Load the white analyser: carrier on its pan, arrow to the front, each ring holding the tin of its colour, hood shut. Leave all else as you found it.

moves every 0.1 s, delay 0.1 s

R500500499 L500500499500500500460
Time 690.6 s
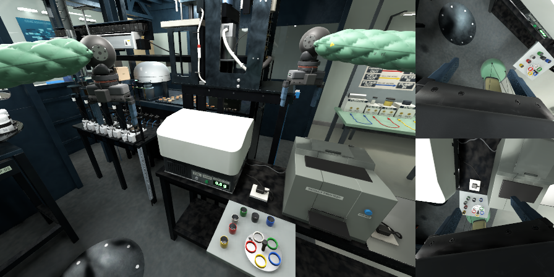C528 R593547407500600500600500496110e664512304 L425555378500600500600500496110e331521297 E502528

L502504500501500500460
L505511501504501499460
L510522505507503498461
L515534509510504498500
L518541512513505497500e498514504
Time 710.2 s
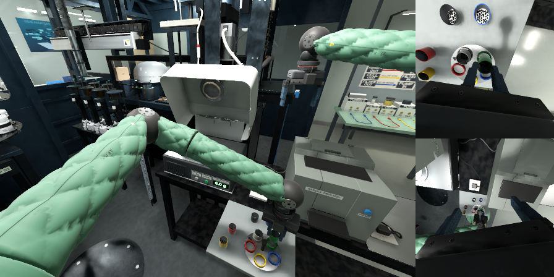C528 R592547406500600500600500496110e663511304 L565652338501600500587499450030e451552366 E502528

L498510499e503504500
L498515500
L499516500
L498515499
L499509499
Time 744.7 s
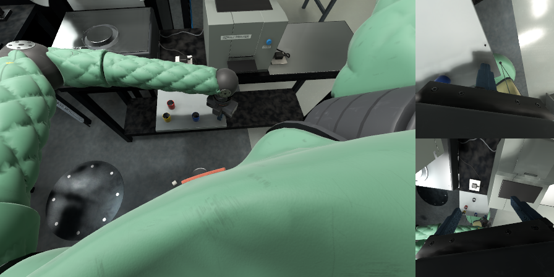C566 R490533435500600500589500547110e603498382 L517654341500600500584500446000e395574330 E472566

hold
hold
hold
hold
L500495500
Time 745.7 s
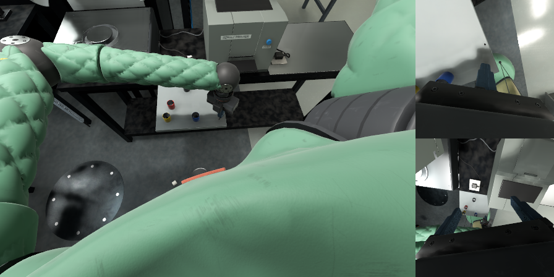C566 R490533435500600500589500547110e603498382 L517649342500600500584500446000e394571331 E472566

hold
hold
hold
L499503498500500500516
L499505498
L499507498500499500500
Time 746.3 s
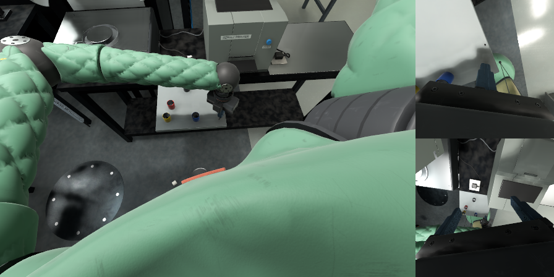C566 R490533435500600500589500547110e603498382 L517649342500600500584500446003e394572331 E472566

L499508498
L499509498
L499509499
L499507499
hold
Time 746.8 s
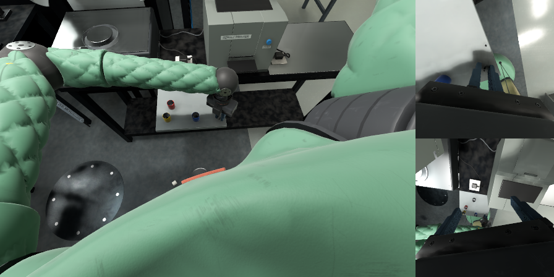C566 R490533435500600500589500547110e603498382 L517654342500600500585500447016e394574330 E472566

L500501499
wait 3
L499500499500500500491
hold
hold
L500501499
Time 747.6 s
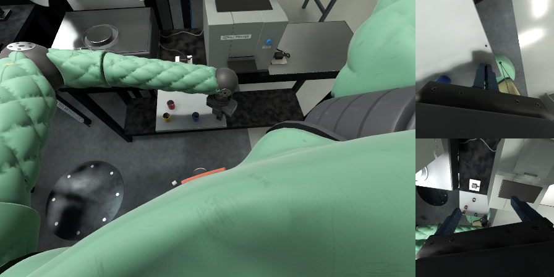C566 R490533435500600500589500547110e603498382 L517654342500600500585500447004e394575330 E472566

hold
hold
hold
hold
hold
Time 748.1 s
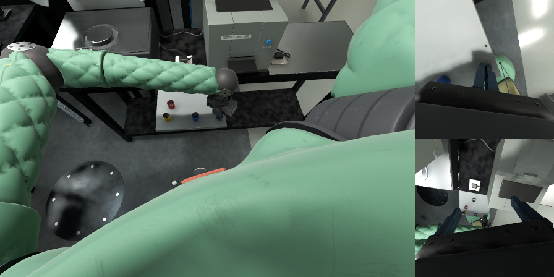C566 R490533435500600500589500547110e603498382 L517654342500600500585500447004e394575330 E472566

L500496499
L500491499
L499489498
L499490498
hold
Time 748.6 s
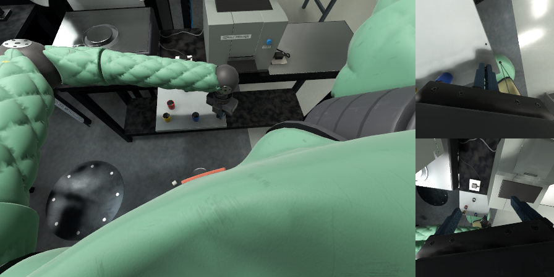C566 R490533435500600500589500547110e603498382 L516650341500600500585500447004e394573330 E472566

hold
hold
hold
L495493499e496491500
L489486499e489486498
L477486499e477490491
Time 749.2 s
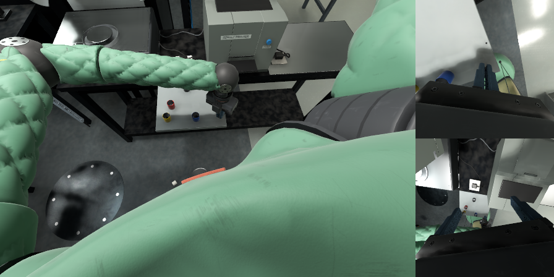C566 R490533435500600500589500547110e603498382 L516648341500600500585500447004e393571330 E472566

L465489499e467491485
L455494500e460489480
L453499500e459492477
L464504499
L478507498
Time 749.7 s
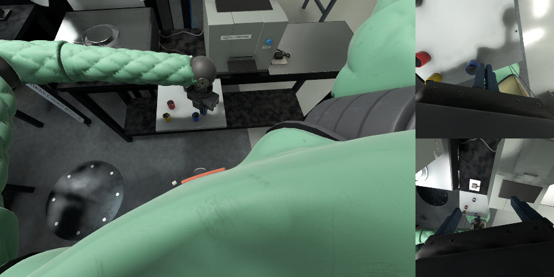C566 R490533435500600500589500547110e603498382 L495644342500600500585500447004e372565320 E472566

L490506499
L497504500
hold
hold
hold
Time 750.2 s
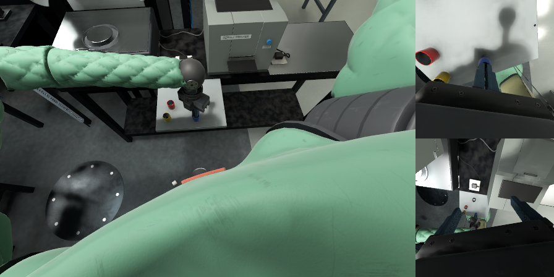C566 R490534435500600500589500546110e603498382 L491646342500600500585500447004e370566318 E472566

hold
L500500499500500500512
hold
hold
hold
L500500499
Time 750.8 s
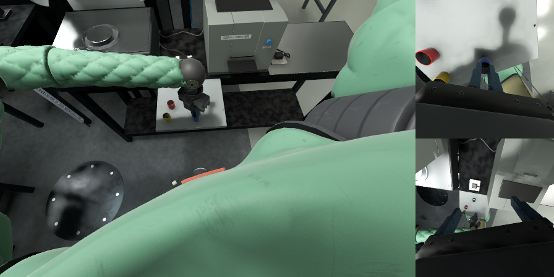C566 R490533435500600500589500547110e603498382 L491646342500600500585500447016e370565318 E472566

L505498501
L512496503
L523497507
L532500511
L538502513
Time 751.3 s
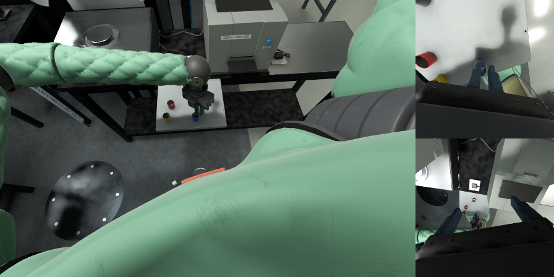C566 R490533435500600500589500547110e603498382 L496644344500600500585500447016e376566322 E472566

L541505514e539506520
L539510513e540508518
L534514511e533511513
L523512508
L515508504
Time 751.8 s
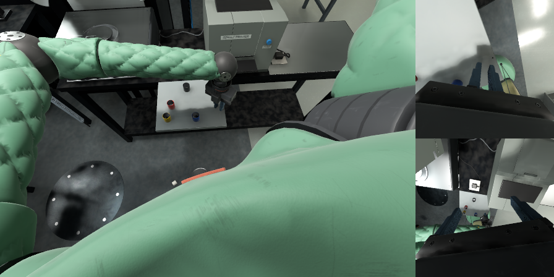C566 R490534435500600500589500546110e603498382 L517648352500600499585500447016e396570331 E472566

L507504501
L502502500
hold
L499501499
hold
hold
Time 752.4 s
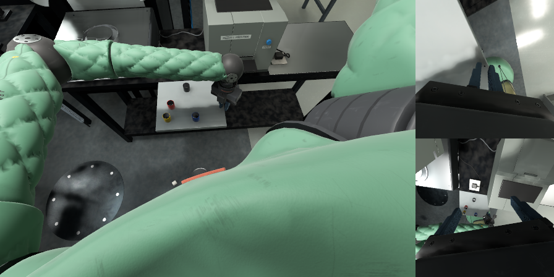C566 R490534435500600500589500547110e603498382 L521651353500600500585500447016e400572333 E472566

L500505498
L499509498
L499509499
L500506499
hold
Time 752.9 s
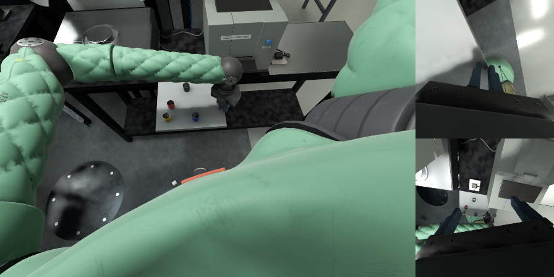C566 R490534435500600500589500547110e603498382 L521654353500600500585500447016e400574332 E472566

hold
L499501499501500500491
hold
hold
L500500499
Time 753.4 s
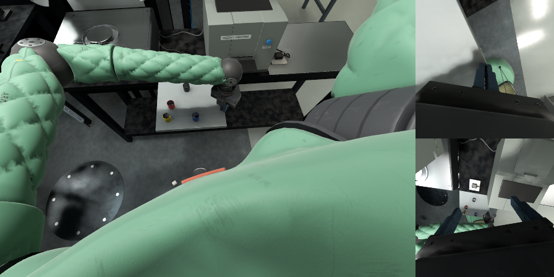C566 R490534435500600500589500547110e603498382 L521654353500600500585500447004e400574332 E472566

L500499499
L499494499
L498487498
L494479497
L489476495
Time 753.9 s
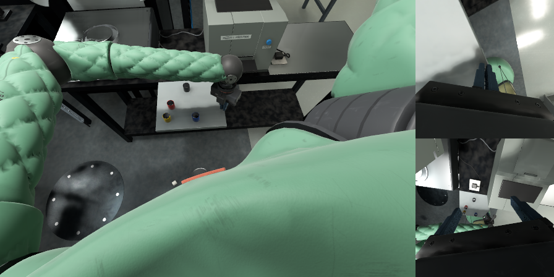C566 R490534435500600500589500547110e603498382 L520650353500600500585500447004e399572332 E472566

L479482491e480487494
L469491487e471489489
L461498484
L458500483
L459501484
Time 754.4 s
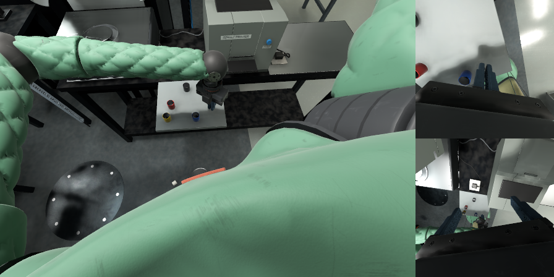C566 R490533435500600500589500547110e603498382 L505643347500600501585500447004e386566327 E472566

L463502485
L474504489
L485506493e488498492
L493506497e495498497
Le499501499
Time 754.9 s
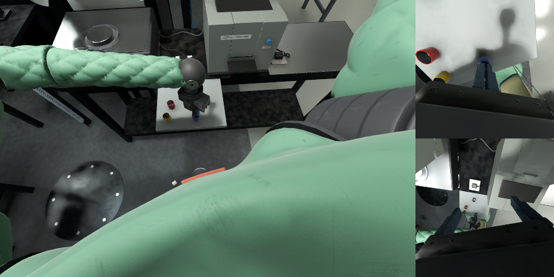C566 R490533435500600500589500547110e603498382 L490645342500600501585500447004e370565318 E472566

L500502499
L500501499
hold
hold
R505504493 L500500499500500500512
R511509487 L500499499
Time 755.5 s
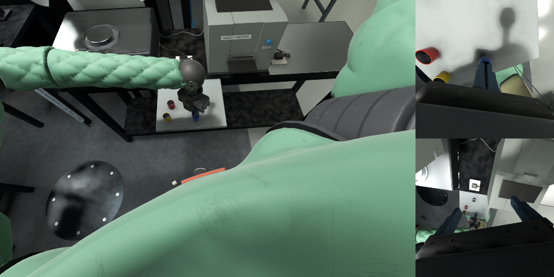C566 R490534435500600500589500547110e603498382 L490646342500600500585500447004e370566318 E472566

R520515478 L500493499
R527521470 L498486499500500500540
R531524466e536516487 L490480498500499500540
R532525466e536516485 L481477497500498500500
R532525465e537519484 L468478496500496500500
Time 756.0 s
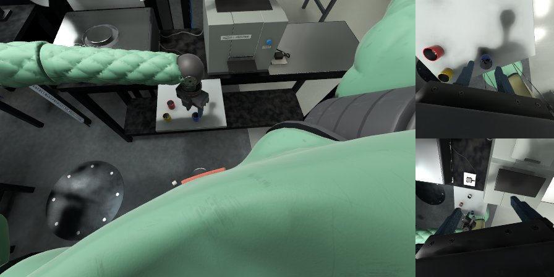C566 R502543423500600500589500546110e618504377 L489640341500600500585500447056e368562317 E472566

R532524466e535522484 L459481495500494500500
R533526465e537523481 L454482495500494500500
R533526465e535523480 L454482496500494500500
R532525466e533523479 L456483496499494500500
R530524468e530522479 L458484496499495500500
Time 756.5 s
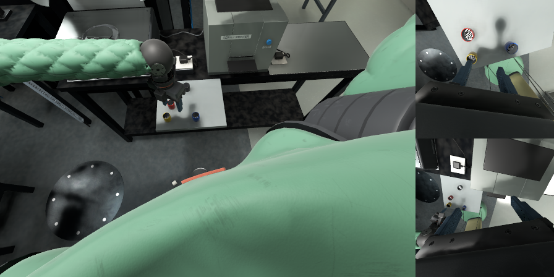C566 R520557405500600501589500547110e640516367 L467629340500600501590500456056e349554302 E472566

R522517477 L470488497500496500500
R514511485 L481493498
R506506492 L490498498
hold
hold
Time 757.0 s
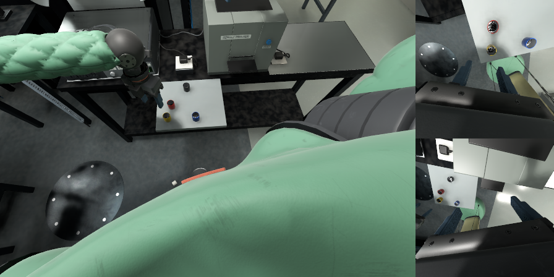C566 R531565395500600500589500546110e651525359 L453623339501600500592500462056e339549290 E472566

R500500498
L500500499
hold
R499500498
R499500497 L500501499500499500500
hold
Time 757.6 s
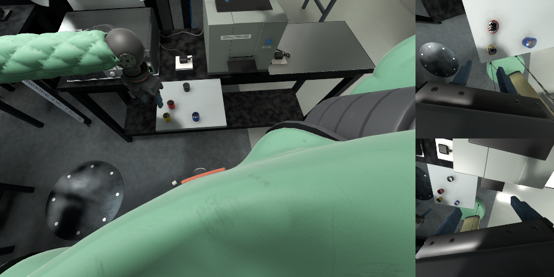C566 R531565394500600500589500546110e651524359 L453623339500600500592500462056e339549290 E472566

hold
hold
B498500500
B490500500
B480500500
B470500500
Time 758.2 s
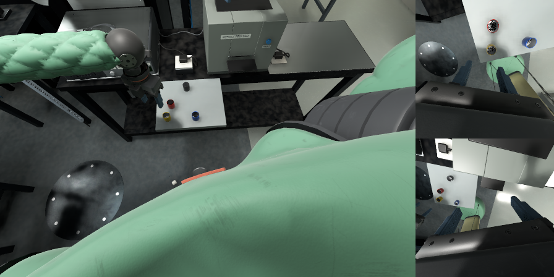C566 R531566394500600500589500546110e651524357 L453623339500600500593499462056e339549289 E472566

L500499497 B460500500
B452500500
B444500500
B439500500
B437500500
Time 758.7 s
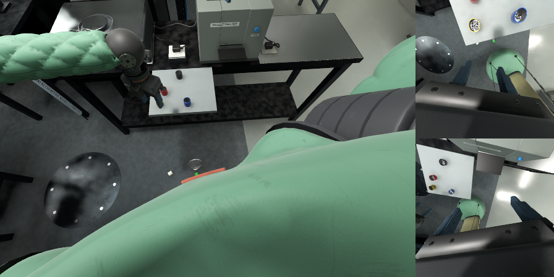C566 R531565393500600500589500546110e651525358 L453623339500600500593500462056e339549290 E472566

B434500500
B433500500
B436500500
B441500500
B446500500
